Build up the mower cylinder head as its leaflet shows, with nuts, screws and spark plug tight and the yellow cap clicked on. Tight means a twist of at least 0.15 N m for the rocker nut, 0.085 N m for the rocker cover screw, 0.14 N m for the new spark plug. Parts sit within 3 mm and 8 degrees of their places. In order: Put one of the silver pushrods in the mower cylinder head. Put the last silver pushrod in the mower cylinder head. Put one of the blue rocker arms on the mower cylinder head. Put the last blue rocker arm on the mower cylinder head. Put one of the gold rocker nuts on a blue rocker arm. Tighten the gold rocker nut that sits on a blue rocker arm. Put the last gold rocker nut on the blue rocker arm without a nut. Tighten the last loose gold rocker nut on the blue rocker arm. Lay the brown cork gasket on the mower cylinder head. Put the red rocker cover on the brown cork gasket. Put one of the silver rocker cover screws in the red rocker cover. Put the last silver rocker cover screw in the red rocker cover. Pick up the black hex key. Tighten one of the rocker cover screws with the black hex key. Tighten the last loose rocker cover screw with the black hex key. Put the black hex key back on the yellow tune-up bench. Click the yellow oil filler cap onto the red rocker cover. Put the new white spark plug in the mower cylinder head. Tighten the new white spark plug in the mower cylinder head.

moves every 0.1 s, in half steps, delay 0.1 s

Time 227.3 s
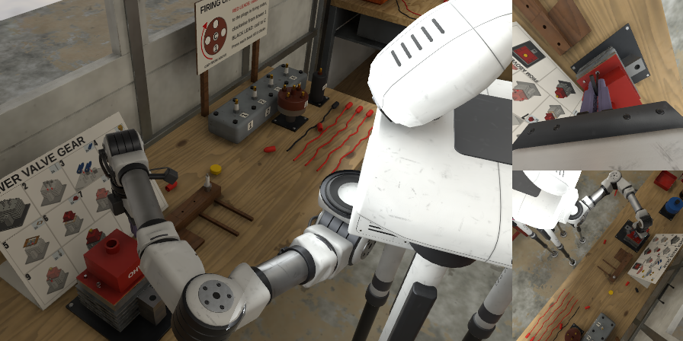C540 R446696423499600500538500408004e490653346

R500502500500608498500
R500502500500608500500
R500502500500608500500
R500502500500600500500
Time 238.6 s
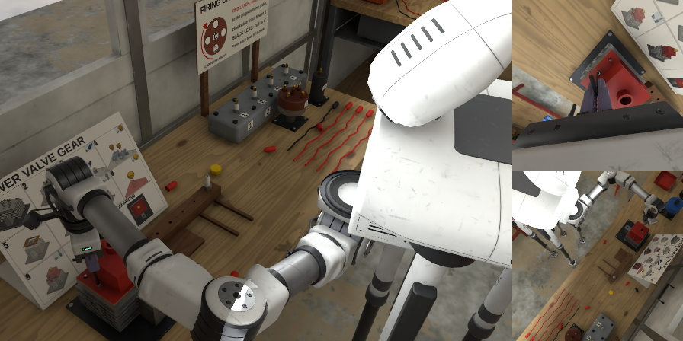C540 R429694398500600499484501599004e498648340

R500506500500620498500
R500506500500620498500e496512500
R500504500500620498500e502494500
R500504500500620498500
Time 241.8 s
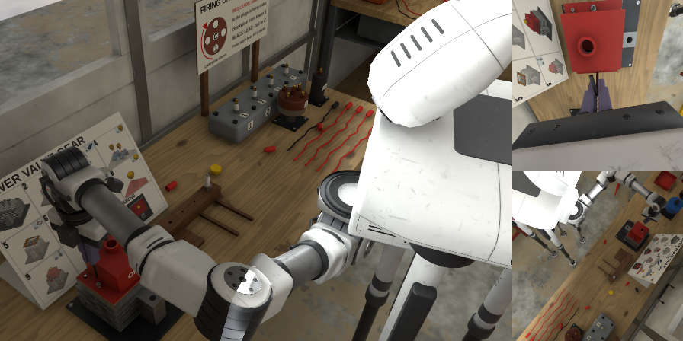C540 R429689397500600500598500479004e500638342

R500502498500382500500e498508498
R500502500500384500500
R500500500500384502500e498506498
R500498500500384502500
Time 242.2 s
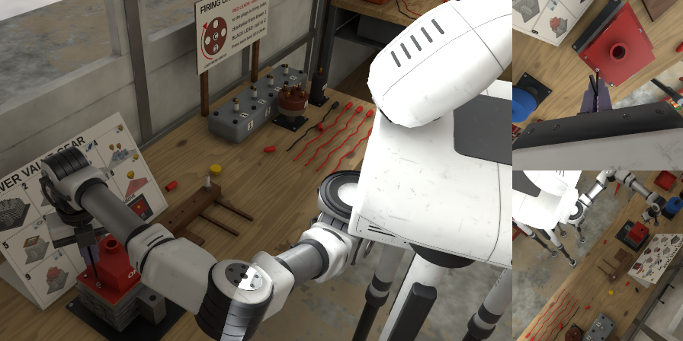C540 R429689397500600499571501570004e500639342

R500500500500384500500e498506498
R500500500500382500500e498504500
R500500500500382500500
R500500500500384500500e500500500
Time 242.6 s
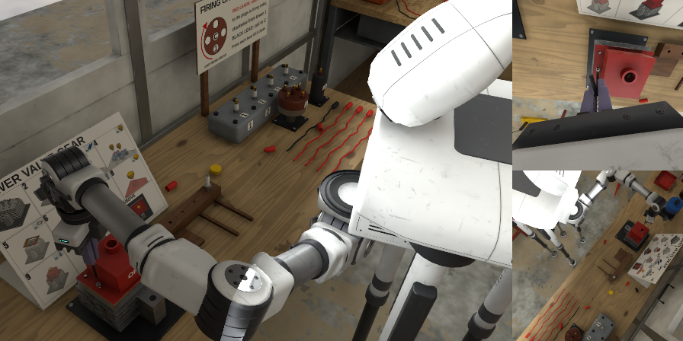C540 R429689398500600499491501600004e500638342

R500498500500384500500
R500502500500384500500e498508498
R500500500500382500500e498504500
R500500500500382500500e498506500
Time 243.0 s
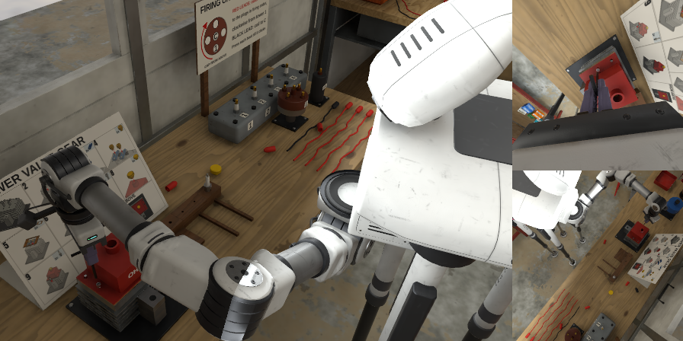C540 R429689398500600500425500566004e500639342

R500498500500384500500e500500500
R500500500500392500500
R500500500500432500500
R500500500500474500500
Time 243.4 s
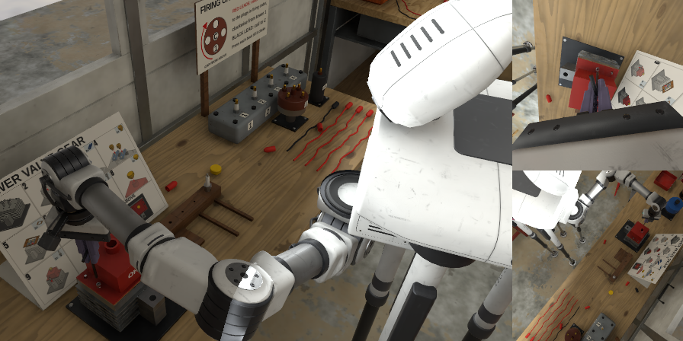C540 R429689398500600500400500491004e501637343

hold
hold
R500500500500530500500
R500500502500560500500
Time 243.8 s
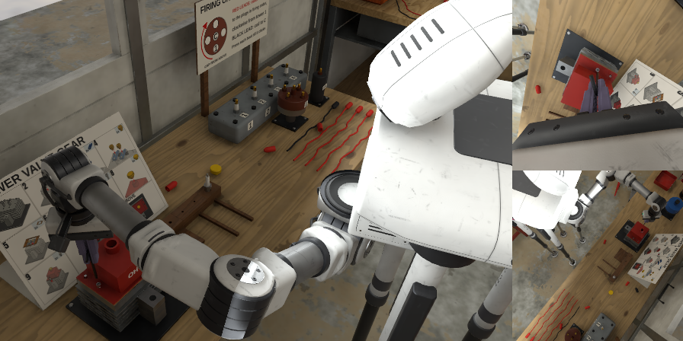C540 R429689398500600500401500489004e500637343

R500500502500570500500
R500500500500564500500
R500500500500540500500
hold
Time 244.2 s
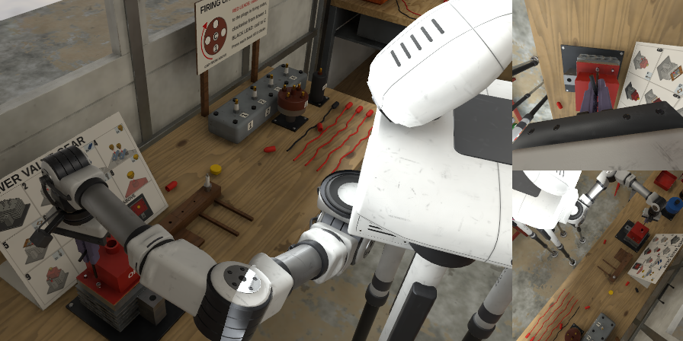C540 R429689398500600500407500536004e499641342

hold
R500500500500500500500
hold
R500502500
R500514500e496516496
R498524500e496518496
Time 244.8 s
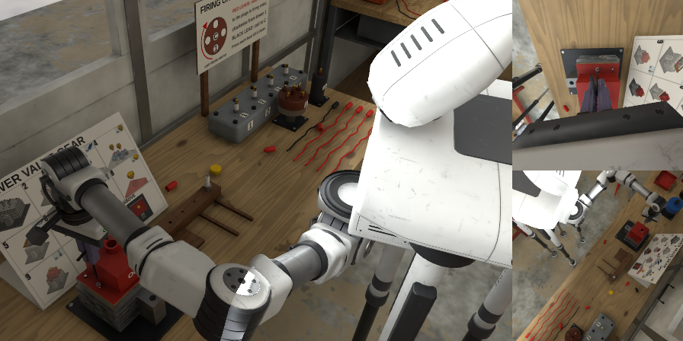C540 R429689398500600500408500538004e499642341

R498522500
R500514500
R502508500
R502506500
